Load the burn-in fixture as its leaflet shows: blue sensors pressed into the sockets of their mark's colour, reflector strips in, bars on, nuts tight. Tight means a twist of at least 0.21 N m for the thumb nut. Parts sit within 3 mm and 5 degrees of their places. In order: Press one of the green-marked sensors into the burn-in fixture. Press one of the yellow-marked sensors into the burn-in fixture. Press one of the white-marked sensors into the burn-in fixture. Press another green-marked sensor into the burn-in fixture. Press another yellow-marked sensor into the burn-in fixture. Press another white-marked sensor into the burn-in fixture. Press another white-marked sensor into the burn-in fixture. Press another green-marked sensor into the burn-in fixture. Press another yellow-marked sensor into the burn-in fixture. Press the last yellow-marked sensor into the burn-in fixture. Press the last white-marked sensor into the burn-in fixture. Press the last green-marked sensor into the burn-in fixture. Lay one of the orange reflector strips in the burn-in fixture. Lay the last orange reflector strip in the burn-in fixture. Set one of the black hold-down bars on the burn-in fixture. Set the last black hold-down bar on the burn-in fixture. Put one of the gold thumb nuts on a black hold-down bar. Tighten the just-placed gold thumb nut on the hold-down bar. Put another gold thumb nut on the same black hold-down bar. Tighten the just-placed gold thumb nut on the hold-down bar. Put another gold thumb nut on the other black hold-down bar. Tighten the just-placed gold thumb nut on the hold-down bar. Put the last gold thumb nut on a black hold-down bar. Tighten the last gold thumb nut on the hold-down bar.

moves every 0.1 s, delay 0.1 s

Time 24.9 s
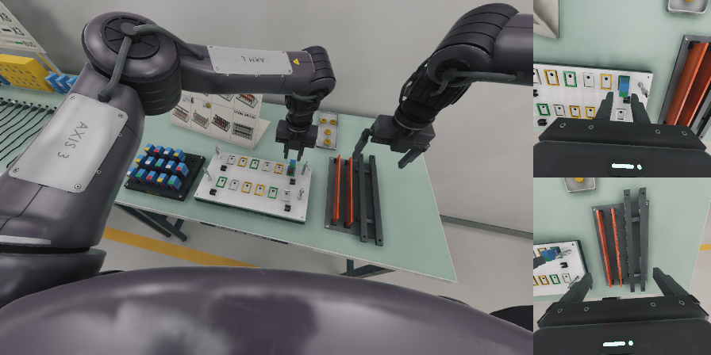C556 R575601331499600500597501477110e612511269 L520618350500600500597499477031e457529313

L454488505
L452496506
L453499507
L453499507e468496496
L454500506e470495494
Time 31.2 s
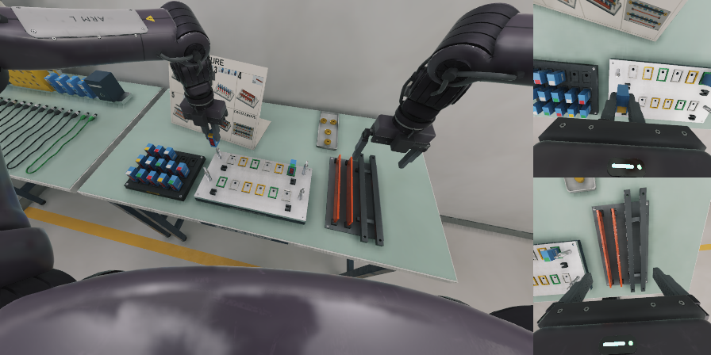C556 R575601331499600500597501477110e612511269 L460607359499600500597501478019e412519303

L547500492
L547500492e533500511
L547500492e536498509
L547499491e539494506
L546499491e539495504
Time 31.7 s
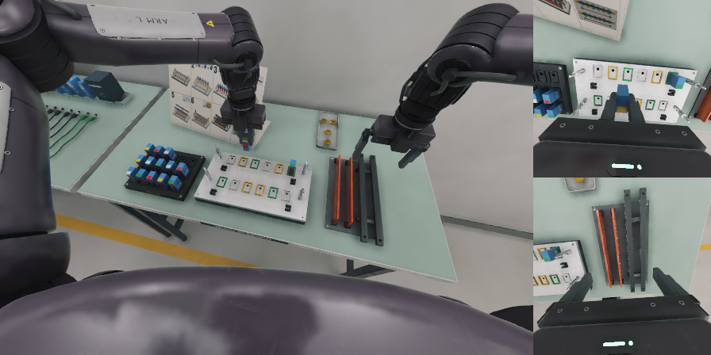C556 R575601331499600500597501477110e612511269 L487608355500600500597500478019e428519309

L545501492e539502504
L543507493e539509505
L535518495e534515505
L526528497
L514532498
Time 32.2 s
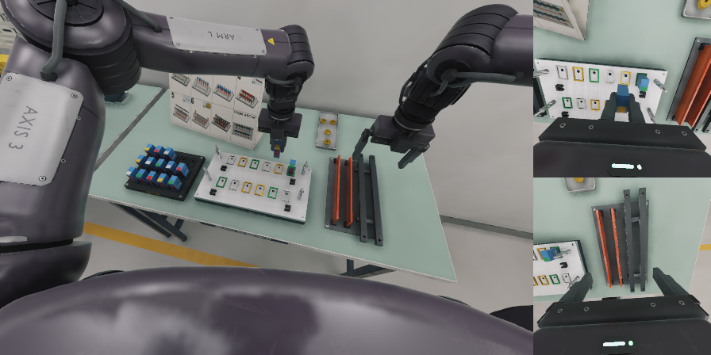C556 R575601331499600500597501477110e612511269 L511616352499600499597501478019e451523312

L504530499
L499524499
L498518499
L498512499
L498507499
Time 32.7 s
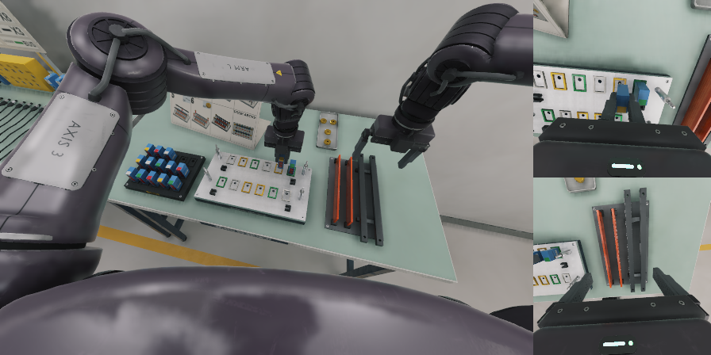C556 R575601331499600500597501477110e612511269 L512628352500600500597500478019e453530314

L498503499
hold
hold
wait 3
L498499499
hold
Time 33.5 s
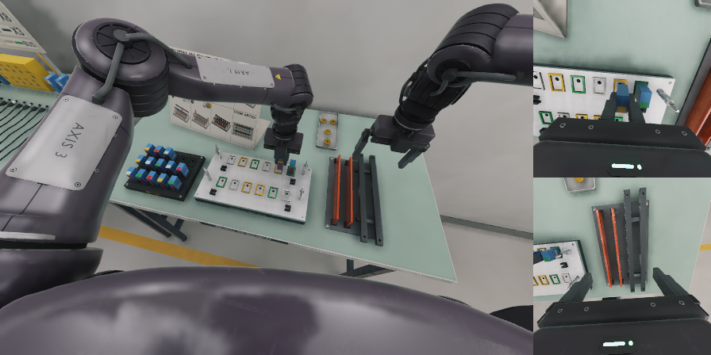C556 R575601331499600500597501477110e612511269 L512629352500600500597500478019e453532314

L498499499
hold
hold
L497501499
L496502500
L496502500
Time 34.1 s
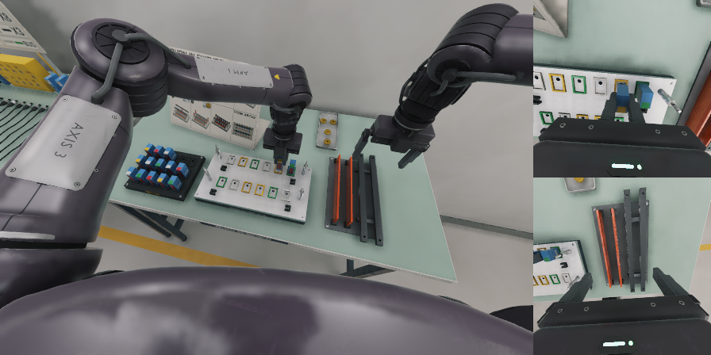C556 R575601331499600500597501477110e612511269 L511630352500600500597500478019e452532314

L497502500
L498502500
L498501500
L498500499
hold
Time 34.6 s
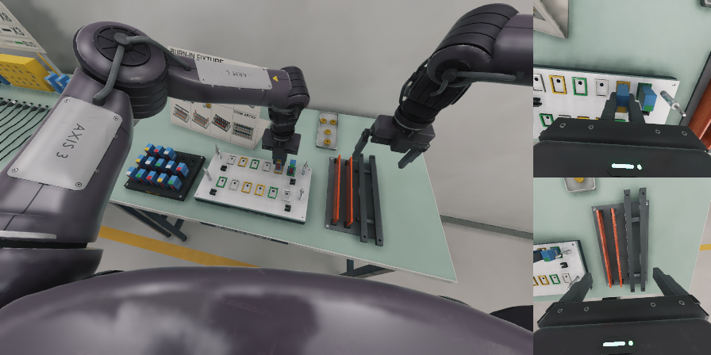C556 R575601331499600500597501477110e612511269 L510631353500600500597500478019e452533315

hold
L499500498
hold
hold
L499499498
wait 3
L500499499
hold
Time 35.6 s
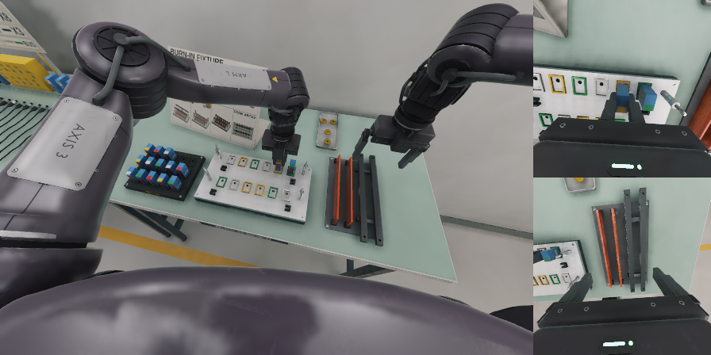C556 R575601331499600500597501477110e612511269 L510631352500600500597500478019e452533315

hold
hold
hold
L500499498
hold
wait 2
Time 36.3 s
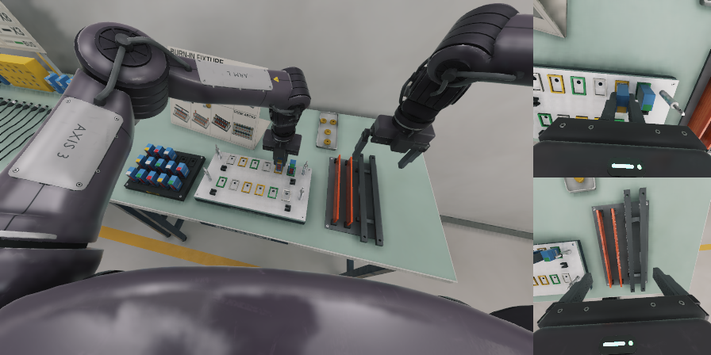C556 R575601331499600500597501477110e612511269 L511631352500600500597500478019e452533315

L498501499
L498504499
L499506499
L499508499
L499509499
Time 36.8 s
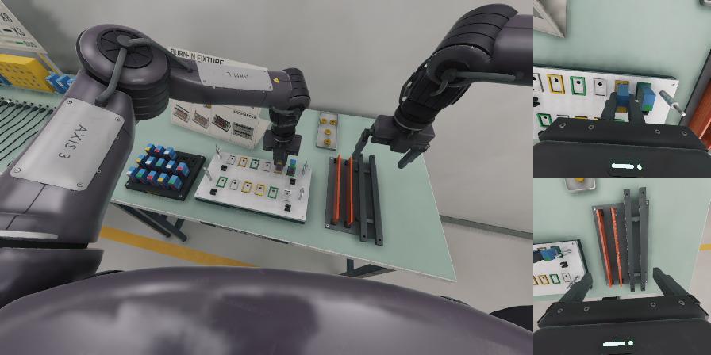C556 R575601332499600500597501477110e612511270 L511631353500600500597500478019e453533315

L498510499
L498511499
hold
hold
L498510499
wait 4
L498507499
L498504499
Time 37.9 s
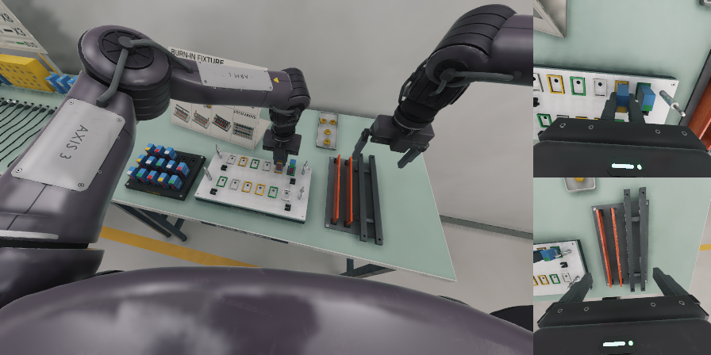C556 R575601332499600500597501477110e612511271 L511631353500600500597500478019e453534316

L498502499
L497500498
hold
hold
L498499498
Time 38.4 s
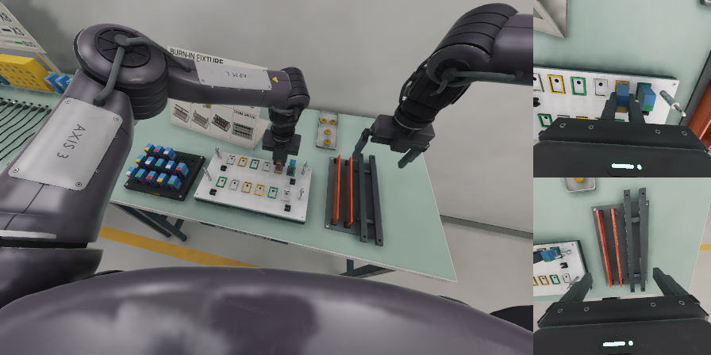C556 R575601331499600500597501477110e612511269 L511631352500600500597500478019e452533315

hold
hold
L498500499
L498501499
L498503498
L498504498
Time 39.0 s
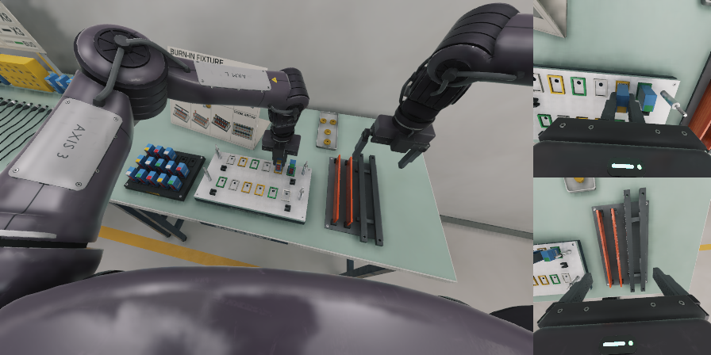C556 R575601331499600500597501477110e612511269 L511632352500600500597500478019e452533315

hold
hold
L498502499
L498503498
hold
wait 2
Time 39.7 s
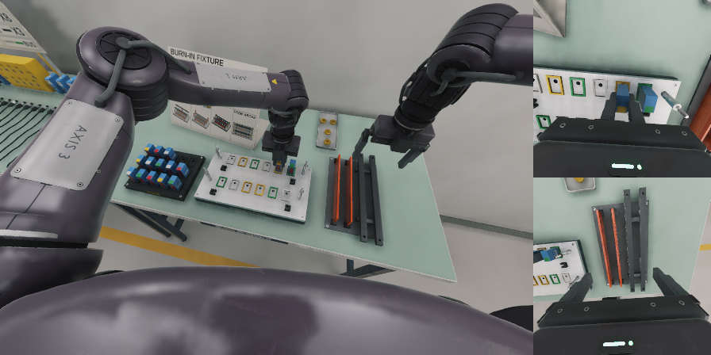C556 R575601331499600500597501477110e612511269 L511632353500600500597500478019e452534315

hold
L498503498
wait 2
L498503499
L498504499
L498505499
L498506499
hold
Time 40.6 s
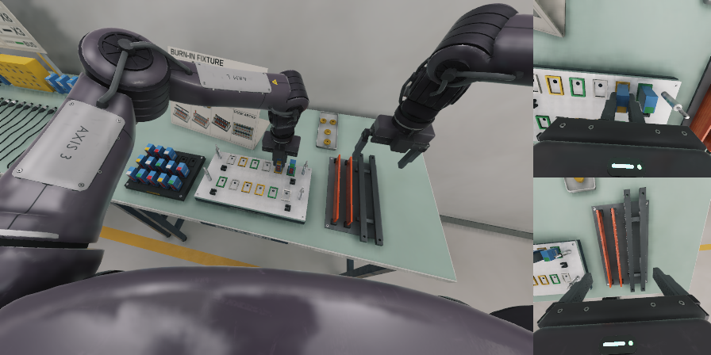C556 R575601332499600500597501477110e612511270 L511633353500600500597500478019e452534315

L497504499
hold
hold
L498504498
L498505498
L498506498499500501500
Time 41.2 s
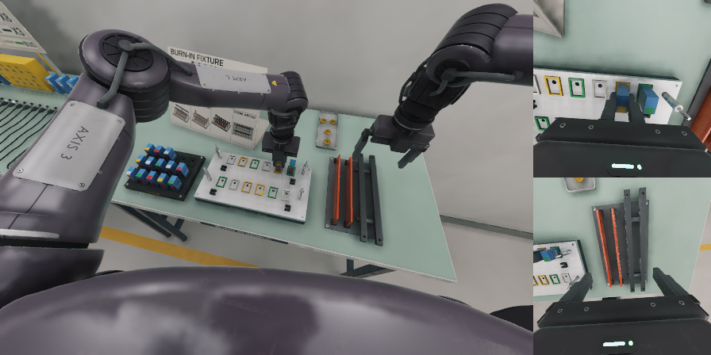C556 R575601332499600500597501477110e612511270 L511634353500600500597500478019e452535315

L498506498
L498508498
L498509498
L498510498
L497511498
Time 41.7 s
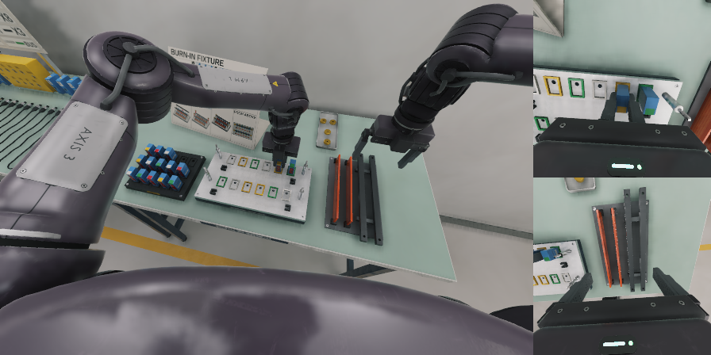C556 R575601332499600500597501477110e612511270 L511634353500600500597500478019e453535316

hold
hold
hold
L499500500500500500500
hold
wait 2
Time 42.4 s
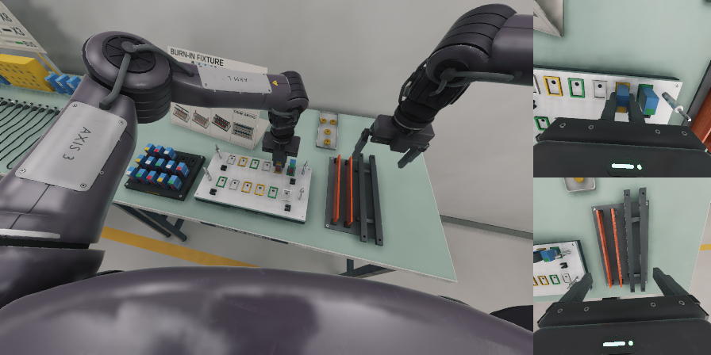C556 R575601332499600500597501477110e612511270 L511634353500600499597500478019e452535315

hold
L499498500
L499497500
hold
hold
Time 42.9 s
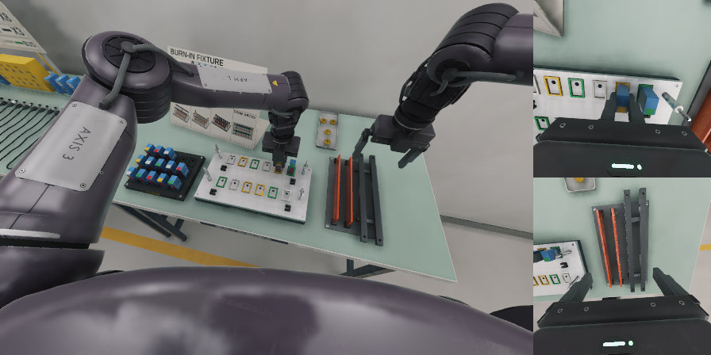C556 R575601331499600500597501477110e612511269 L511634353500600499597500478019e452535315

hold
hold
hold
L499499499500500500500
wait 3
L499499499500500500515
L499499499500500500512
hold
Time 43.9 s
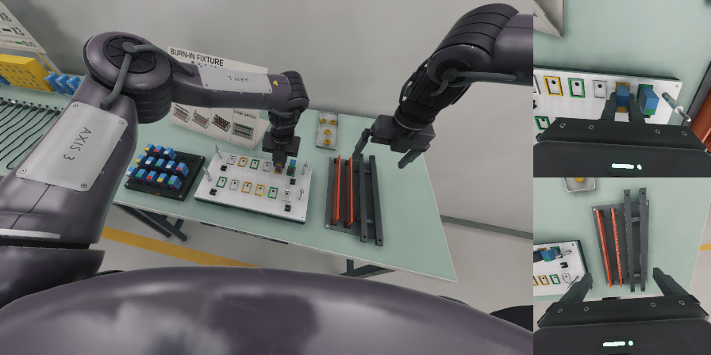C556 R575601331499600500597501477110e612511269 L511634353500600499597500478019e453535315

hold
hold
hold
hold
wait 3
L499495499501500500500
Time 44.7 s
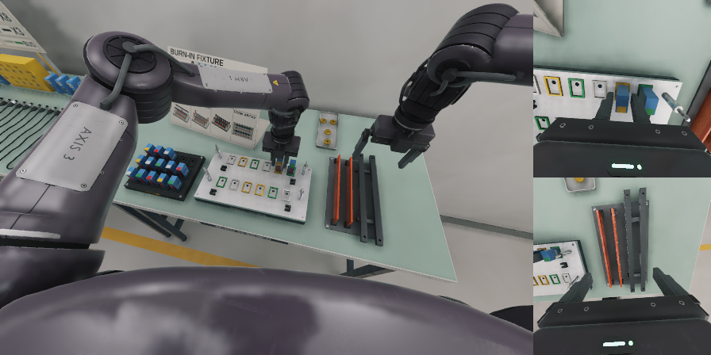C556 R575601331499600500597501477110e612511269 L511634353500600499597500478031e453535315

L499489499
L499482499
L498477499
L495471500
L490468500
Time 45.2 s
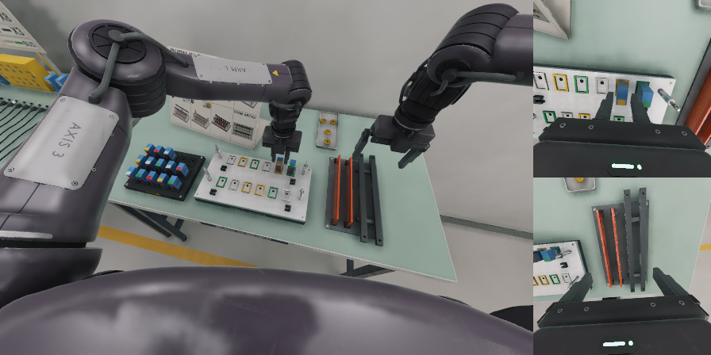C556 R575601331499600500597501477110e612511269 L511627353500600500597500478031e451531314

L478471501
L465477504e473484496
L457487506e468488496
L452496506500500500500e466495496
L451500505e466498494
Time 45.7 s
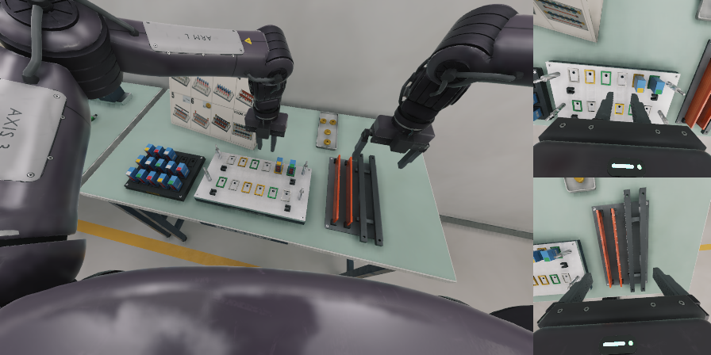C556 R575602331499600500597501477110e612511269 L497614355500600500597500478031e438523312

L451500506e468499493
L452499506500500500500e470499492
L453499505e472499491
L452500505e474500491
L453500505e477501491
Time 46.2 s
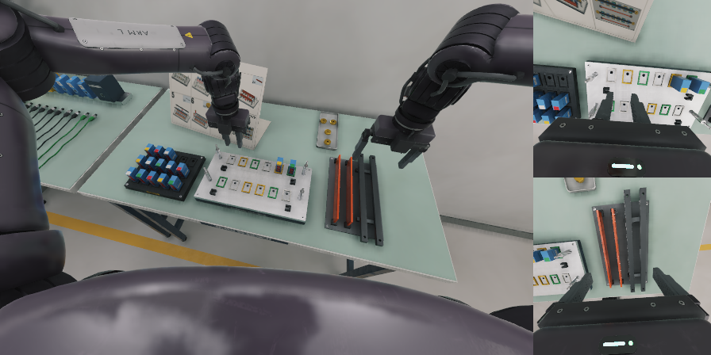C556 R575601331499600500597501477110e612511269 L468613359501600500597499478031e416521306

L453500505e478502490
L452500506e480502490
L451499506e482501490
L452499506e485501491
L453498507
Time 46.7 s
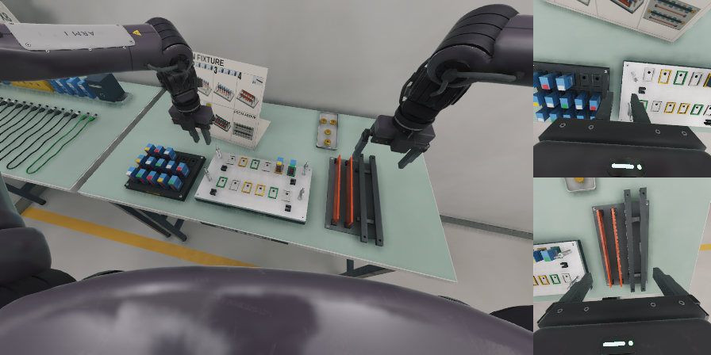C556 R575601331499600500597501477110e612511269 L444614362501600500597499477031e406522301

L453499507
L453500506
L456503505
L463510505
L471517504501500500500
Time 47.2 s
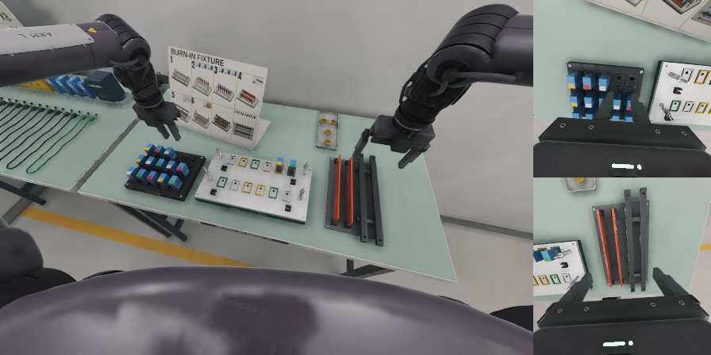C556 R575601331499600500597501477110e613511269 L418614366501600500597499478031e399524296

L481522502
L489523501e499519505
L496520499e499520505
L499515498
L500509498
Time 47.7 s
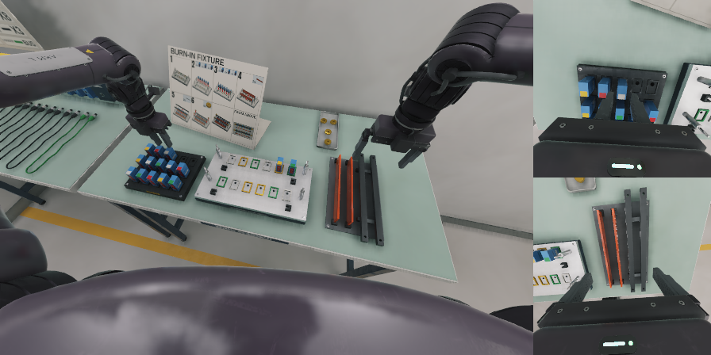C556 R575601331499600500597501477110e613511269 L409625368501600500597499477031e396532297

L500505498
hold
hold
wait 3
L502499499
hold
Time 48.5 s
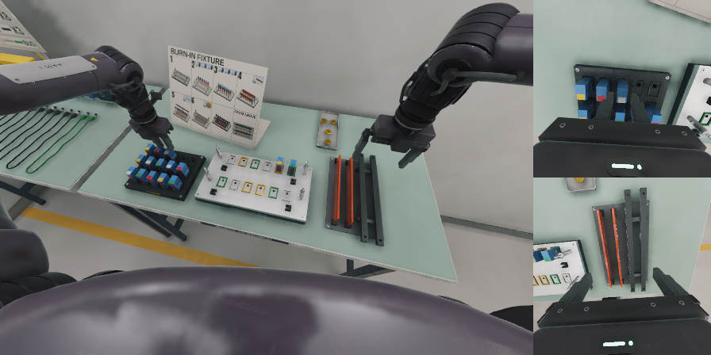C556 R575601331499600500597501477110e613511269 L408629368501600501597499478031e396533297

hold
hold
L500502498
L500506498
L501511498
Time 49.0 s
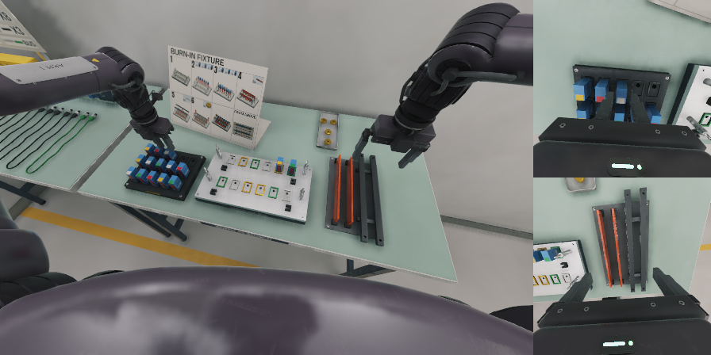C556 R575601331499600500597501477110e613511269 L409629368501600501597499478031e396534297

L501514499e504514506
L500514499499500501500e504515506
L500511498e505510506
L501507498
L500504498
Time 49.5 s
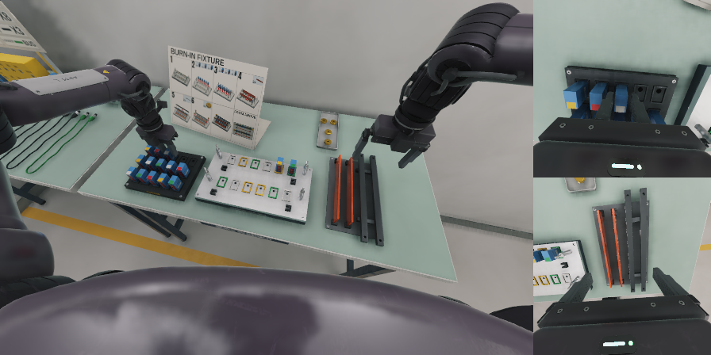C556 R575601331499600500597501477110e613511269 L409637367500600499597500478031e397539299

hold
L500499499
L501499499500500500469
hold
hold
hold
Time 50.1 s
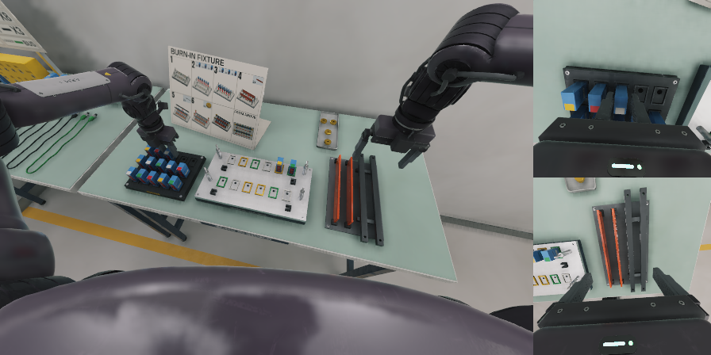C556 R575601331499600500597501477110e613511269 L409638367500600499597500478027e397539299

hold
hold
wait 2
L500494498
L500489498
L500483498
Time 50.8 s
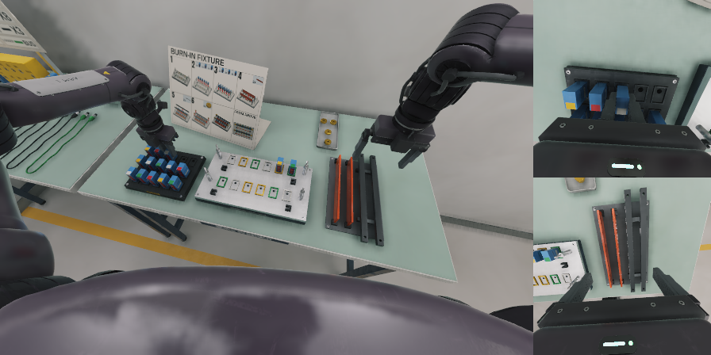C556 R575601331499600500597501477110e613511269 L409636367500600499597500478019e396539298

L500478498
L500471497
L502465497
L505458498e504481498
L510456497
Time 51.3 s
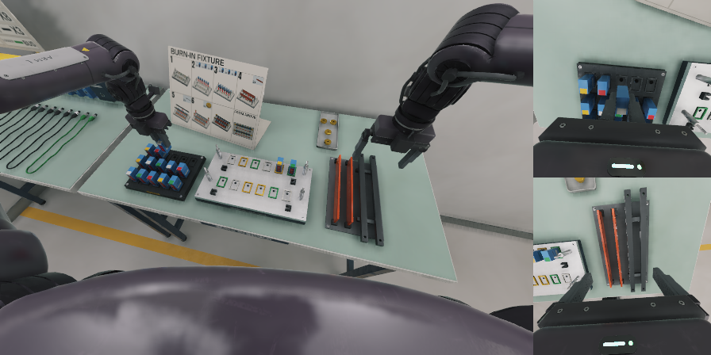C556 R575601331499600500597501477110e613511269 L409621367500600500597500478019e395534296

L523465496e510481502
L537478494e513483505
L545488492e514489508
L548494492e516491509
L549498492e519490510
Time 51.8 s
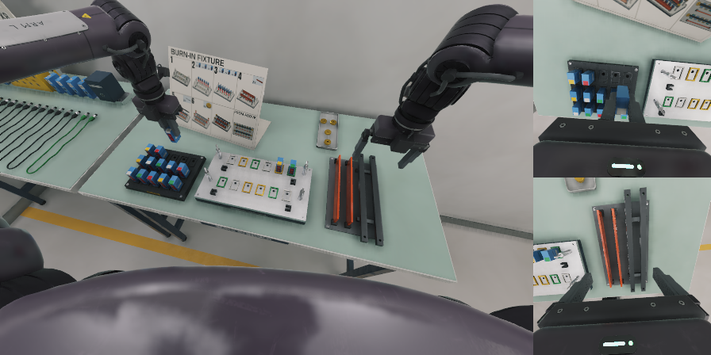C556 R575601331499600500597501477110e612511269 L427608364500600500597500478019e398524296

L549500491e521494512
L550500492e522498513
L550501493e524500515
L549501493e526500514
L548501493e530494512
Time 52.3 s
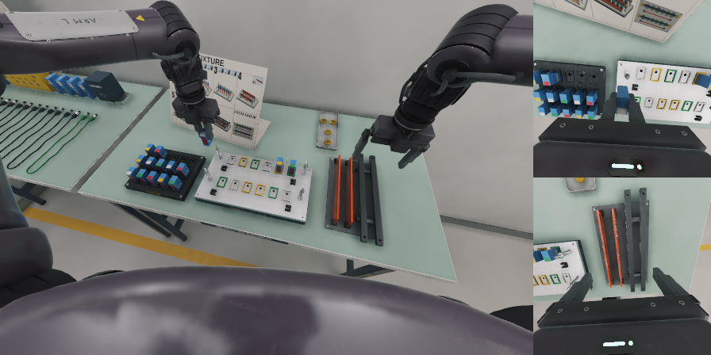C556 R575601331499600500597501477110e612511269 L454608361500600499597500478019e409521302

L548500492e532493511
L548498492e532497511
L548499492e533502511
L547500493e534504510
L545505494e535507509
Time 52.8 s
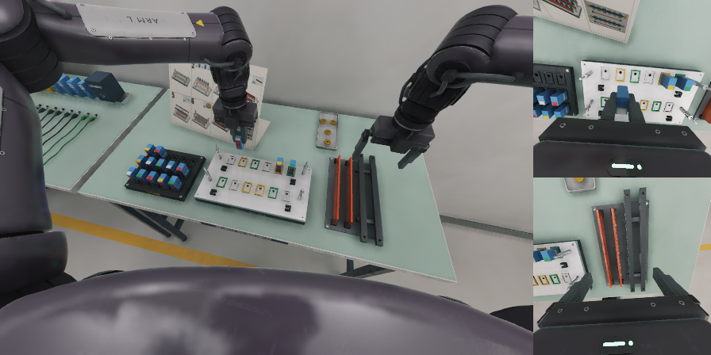C556 R575602331499600500597501477110e612511269 L481608357500600499597500478019e426519309

L542510495e534510508
L531520496e527514507
L519528497501501499500e518517507
L508530498
L501527499
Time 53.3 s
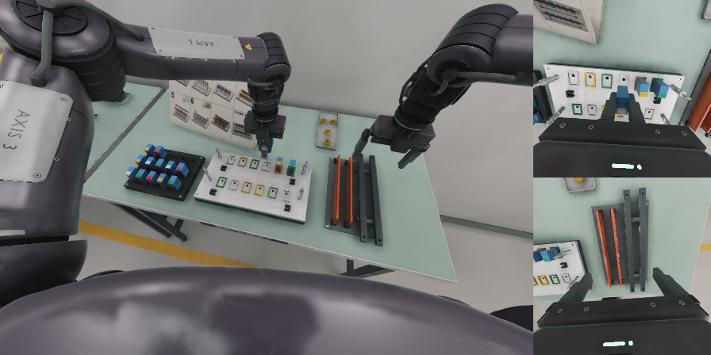C556 R575601331499600500597501477110e612511269 L499620356500600500597500477019e441526313

L498522499
L499516499
L499511499
L499507498
hold
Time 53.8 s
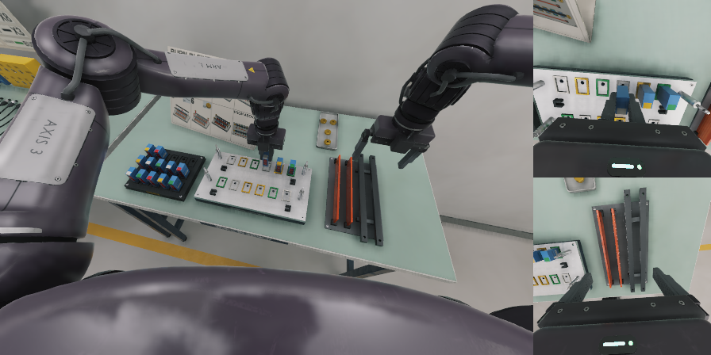C556 R575601331499600500597501477110e612511269 L499629356500600500597500477019e442531315

L498500499
hold
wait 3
L498499499
hold
L498499499
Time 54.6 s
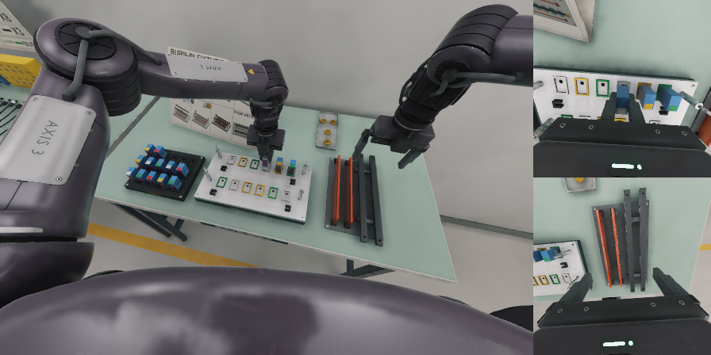C556 R575601331499600500597501477110e612511269 L499629356500600500597500477019e442532315

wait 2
L499500498
L500502497
L500503497
L500503498
L500503498
